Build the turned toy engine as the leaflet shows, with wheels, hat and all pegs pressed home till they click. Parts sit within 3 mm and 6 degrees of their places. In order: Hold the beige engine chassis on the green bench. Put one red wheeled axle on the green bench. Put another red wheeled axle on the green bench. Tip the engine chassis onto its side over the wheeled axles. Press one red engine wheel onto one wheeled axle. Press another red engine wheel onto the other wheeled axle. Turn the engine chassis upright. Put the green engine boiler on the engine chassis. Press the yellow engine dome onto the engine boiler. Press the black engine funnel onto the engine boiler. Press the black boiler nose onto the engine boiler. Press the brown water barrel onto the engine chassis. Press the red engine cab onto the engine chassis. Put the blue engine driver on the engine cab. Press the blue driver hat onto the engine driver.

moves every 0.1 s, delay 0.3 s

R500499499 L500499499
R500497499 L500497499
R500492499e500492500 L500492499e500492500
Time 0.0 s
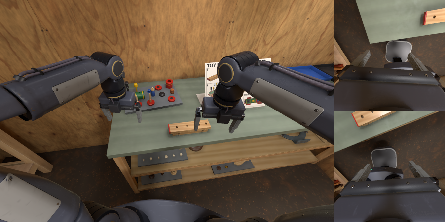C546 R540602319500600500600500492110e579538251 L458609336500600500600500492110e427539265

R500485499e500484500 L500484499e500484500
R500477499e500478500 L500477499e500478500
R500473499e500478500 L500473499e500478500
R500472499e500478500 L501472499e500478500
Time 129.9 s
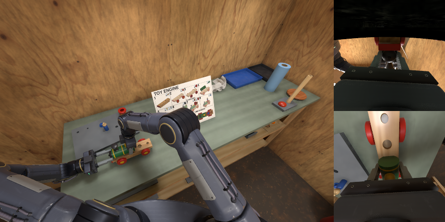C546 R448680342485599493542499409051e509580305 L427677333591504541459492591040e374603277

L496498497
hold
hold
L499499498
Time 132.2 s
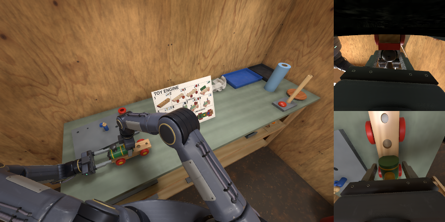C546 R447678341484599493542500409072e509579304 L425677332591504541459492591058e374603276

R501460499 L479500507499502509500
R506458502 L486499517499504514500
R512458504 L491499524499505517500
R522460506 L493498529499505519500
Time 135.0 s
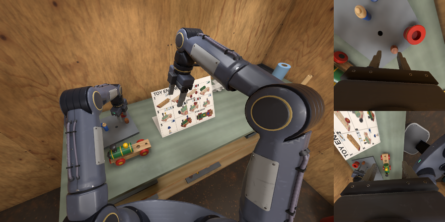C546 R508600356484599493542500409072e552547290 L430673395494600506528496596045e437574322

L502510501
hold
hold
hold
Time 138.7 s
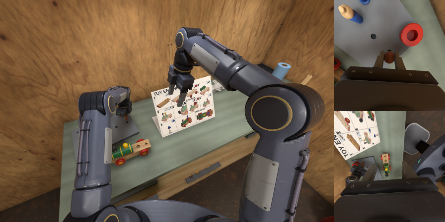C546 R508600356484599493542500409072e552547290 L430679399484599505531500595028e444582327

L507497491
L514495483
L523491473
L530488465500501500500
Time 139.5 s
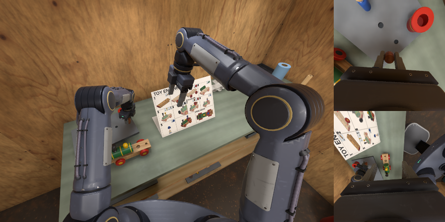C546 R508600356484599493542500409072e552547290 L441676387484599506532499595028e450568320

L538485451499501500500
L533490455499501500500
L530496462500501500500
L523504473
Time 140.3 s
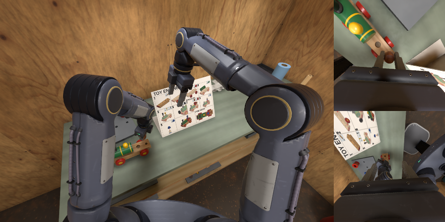C546 R508600356484599493542500409072e552548290 L468670354484598507535499594028e464552303

L500503500500500500500
hold
hold
hold
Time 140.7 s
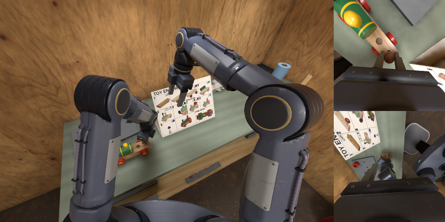C546 R508600356484599493542500409072e552548290 L469675353484598506535500594028e466553304

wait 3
L499501499
L498504498501500500500
L498507497
L499508498
L500507498
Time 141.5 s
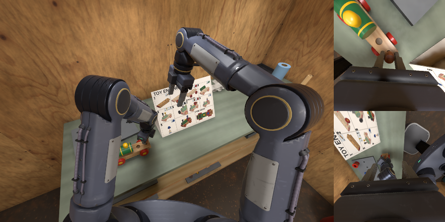C546 R508600356484599493542500409072e552548290 L469675353484598506535500594028e466554305

L500505498
hold
hold
hold
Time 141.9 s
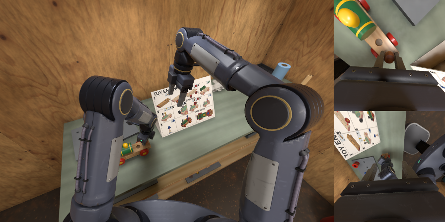C546 R508600356484599493542500409072e552548290 L469678353484598507535499594028e467555306

L499502498
L499504499
L499506499
L499508499
L499509499
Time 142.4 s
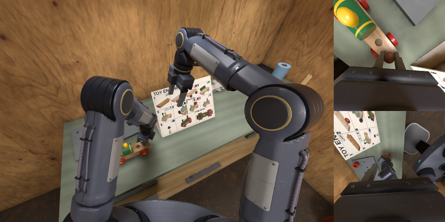C546 R508600356484599493542500409072e552548290 L469679353484598507535499594028e467555306

L499508499
L499506499
hold
L498503499
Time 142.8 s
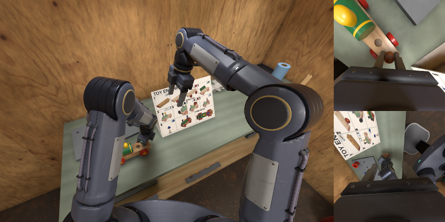C546 R508600357484599493542500409072e552548290 L469680353484598507535499594028e468557308

L498500499
L498496499e496498500
L499494499e496497499
L500494499e497497498
Le500499499
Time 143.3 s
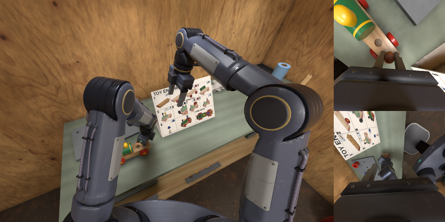C546 R508600357484599493542500409072e552548290 L469680353484598507535499594028e467556308

hold
hold
hold
L500500499
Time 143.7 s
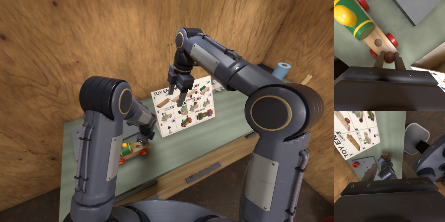C546 R508600356484599493542500409072e552547290 L469679353484598507535499594028e466555307

L499501499
L499502499
L500503499500500500518
hold
L500500499
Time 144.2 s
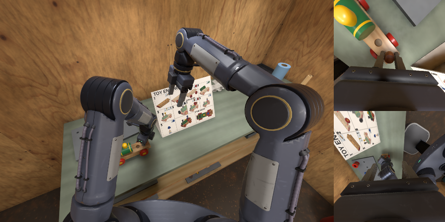C546 R508600356484599493542500409072e552547290 L468680353484598507535499594028e467556307

hold
hold
hold
L500499499
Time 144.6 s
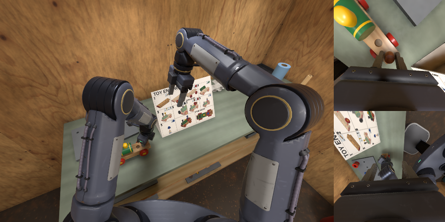C546 R508600356484599493542500409072e552548290 L468680353484598507535499594046e467556308

L500495499
L501489499
L501479500
L500470502501501501526
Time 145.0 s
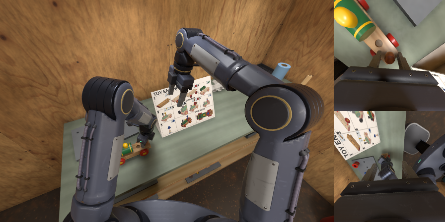C546 R508600356484599493542500409072e552548290 L468680353484598507535499594046e467556307

L494470508501503501500
L488475516502506502500
L478484528503509503500
L470492537503512504500
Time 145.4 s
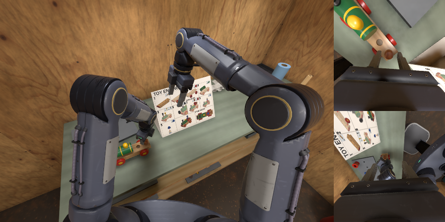C546 R508600356484599493542500409072e552548290 L468671354483598508536499593046e465552303

L465498543504514505500
L464501546504515505500
L465502546505516505500
L465502546505516505500
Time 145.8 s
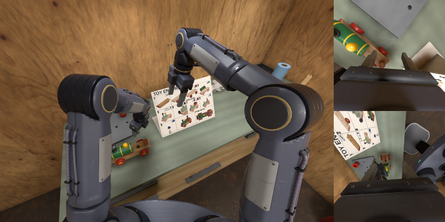C546 R508600357484599493542500409072e552548290 L456666369480597515551497586072e458553305

L466501545505516505500
L467500545505515505500
L467499546505515505500
L468499547505515505500
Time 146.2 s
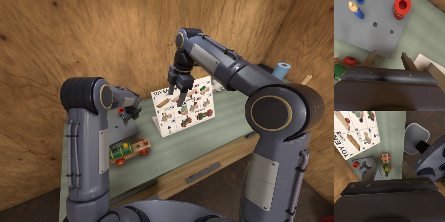C546 R508600356484599493542500409072e552547290 L444666386478595524567497574072e452558311

L470501545505515505500
L472504541505513505500
L477509532504510504500
L484513521503507502500
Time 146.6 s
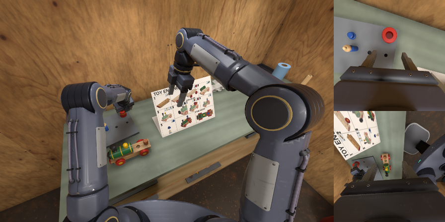C546 R508600356484599493542500409072e552547290 L428667407478591536583499555072e442570320

L493512509502504501500
L499509502
L502504500
L501502499500500500500
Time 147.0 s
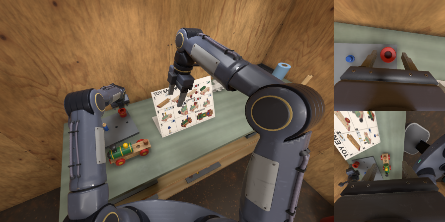C546 R508600356484599493542500409072e552547290 L421671417479589541589500546072e437578324

hold
hold
hold
L500503498
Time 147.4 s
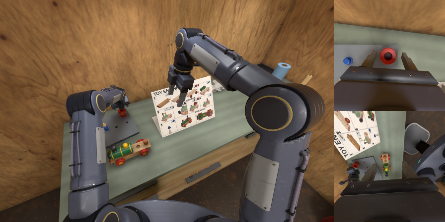C546 R508600356484599493542500409072e552547290 L421674417479588542589500545072e436580326

L500508497
L499515497
L500517498
L500514499
L501508499
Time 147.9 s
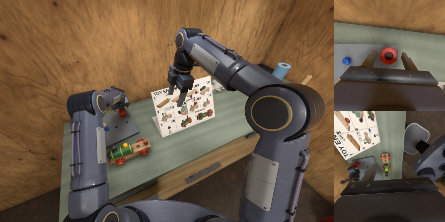C546 R508600356484599493542500409072e552547290 L420676417479588542589500545072e436581326

hold
hold
L500499499
L500499499500500500460
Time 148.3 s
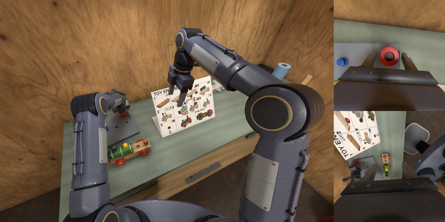C546 R508600356484599493542500409072e552547290 L420681417479588542589500545072e437584327

L500499499500500500460
L501499499500500500460
L501499499500500500460
L501499498500500500490
L501499498500500500490
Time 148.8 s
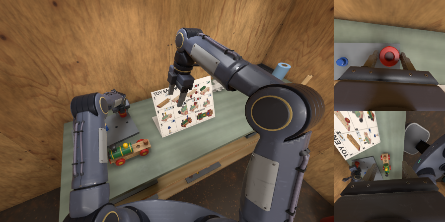C546 R508600356484599493542500409072e552547290 L420681417479588542589500545056e437585328

L501495499500500500490
L501487500
L500479500e495492495
L500477499
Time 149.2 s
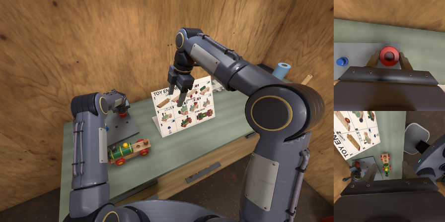C546 R508600356484599493542500409072e552547290 L420681417479589541589500545055e437584328

L500481498
hold
hold
hold
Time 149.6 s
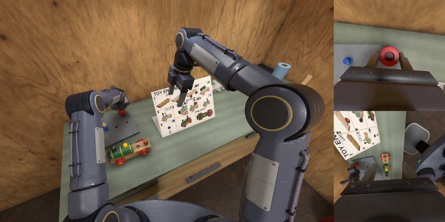C546 R508600356484599493542500409072e552547290 L420674417479588541589500545055e435581326

hold
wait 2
L503497495501498500500
L505495489501495500500
L510494481500491500500
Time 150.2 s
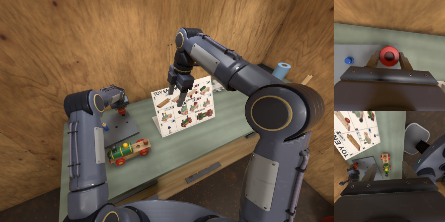C546 R508600356484599493542500409072e552547290 L420673417479589541589500545055e435580325

L514493474499487500500
L517493467499483500500
L518492464500481501500
L519493462500480501500
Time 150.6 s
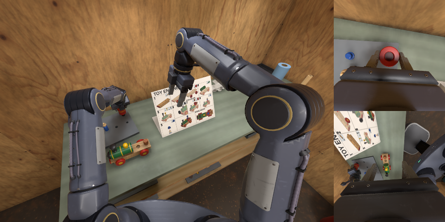C546 R508600356484599493542500409072e552547290 L422672413476588540586500551055e439576323

L519494462500480500500
L519493460500480500500
L519492460499481500500
L520491461499481500500
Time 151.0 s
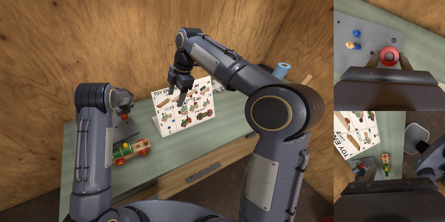C546 R508600356484599493542500409072e552547290 L429669399466588533570500571055e452567319

L520492461499480500500
L520492461500480500500e519490485
L520493460500481500500
L519493460500481500500
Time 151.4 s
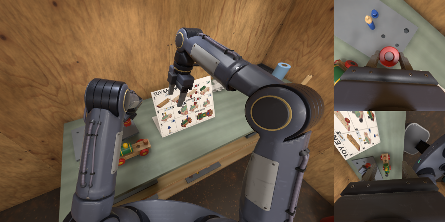C546 R508600356484599493542500409072e552547290 L437666383459588522547500588055e464561313

L519493460499480500500
L520492461499480500500
L520492464499481500500
L519496466500483500500
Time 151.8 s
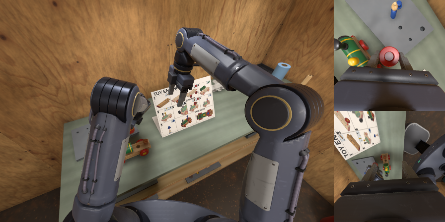C546 R508600356484599493542500409072e552547290 L446663365454589508517500599055e474555304

L515501471500486500500
L511509479500490500500
L508514486499494500500
L504514493
